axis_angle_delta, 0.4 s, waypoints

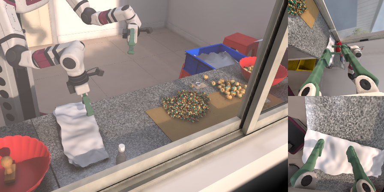R 495 -360 818, 17 13 -98, 57 -82 -1, 66. L 577 -59 948, 22 -95 -21, 5 -20 98, 30. Camera 845 -1126 1433, -15 82 -56, 97 23 8

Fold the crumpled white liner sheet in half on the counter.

right position: 0.6 -0.2 -3.3; rotation: -0.81 -0.42 -0.41 0.8
left position: -0.1 0.0 0.1; rotation: -0.31 -0.48 -0.82 0.1
